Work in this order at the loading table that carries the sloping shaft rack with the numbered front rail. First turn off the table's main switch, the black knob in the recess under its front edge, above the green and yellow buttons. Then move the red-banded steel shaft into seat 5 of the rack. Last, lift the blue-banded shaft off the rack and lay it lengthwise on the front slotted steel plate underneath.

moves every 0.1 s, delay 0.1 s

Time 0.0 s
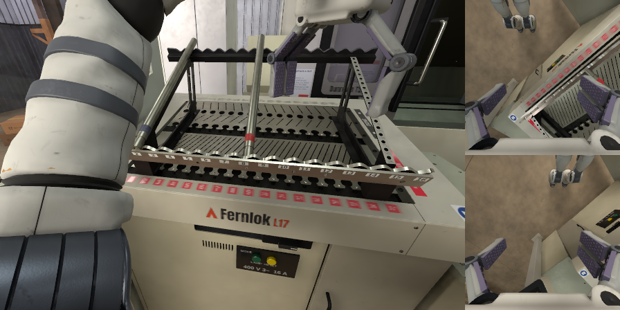C528 R592518228500600500443500582120e577489169 L528517318500600500443500582120e468489325

hold
R501504501 L501504501
R502511501499500501500e508513503 L502511501499500501500e505513506
R503520502e515527505 L503521502e510527512
R503528502499500502500e521540506 L505533503498500503500e515539517
R505537503498500503500e520541506 L508543506497500504500e516541517
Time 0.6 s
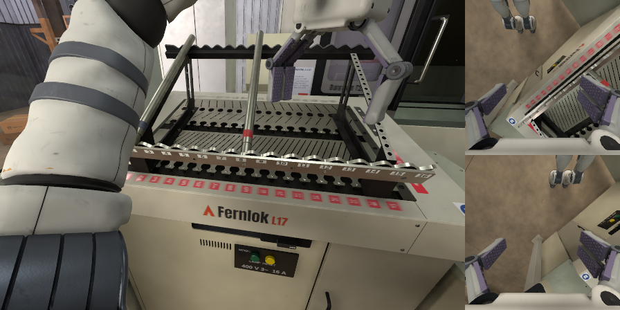C528 R591520227499600499443500582120e577489168 L527518317499600499443500582120e467489326

R506542504497500504500e518538508 L510548507496500506500e516538514
R508542506497500505500e515535509 L509544507496500505500e514534510
R508539506497500505500e512532509 L508540505497500505500e512532508
R506537504497500504500e511531508 L506536504497500504500e511531507
R505536504497500503500e510530507 L506536504497500504500e510530507
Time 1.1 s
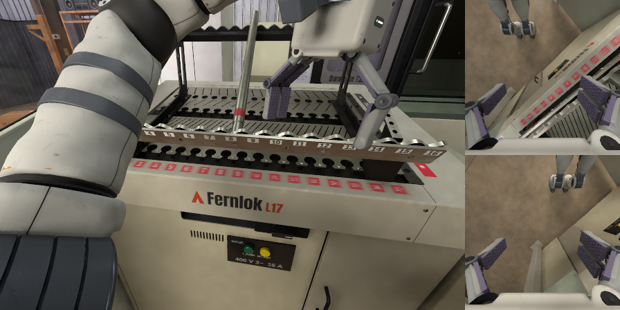C528 R589526226492600494443500582120e581494168 L526526317490599494443500582120e470494329

R505532503498500503500e508528506 L505531503498500503500e508528506
R504530503498500503500e507526505 L504530502498500502500e507527505
R504530502498500503500e506526505 L503530502498500502500e506527505
R503526503e505525505 L503526503498500502500e506525503
R502517502499500501500e504520504 L502518503499500502500e506520502
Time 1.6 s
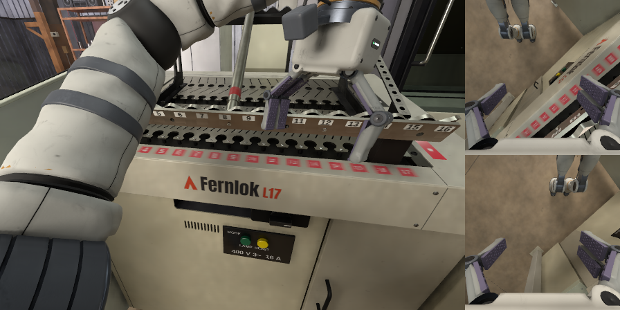C528 R589530226487599491443500582120e582496170 L526530316486598490442500582120e471496330

Re502510503
hold
R501501501
hold
hold
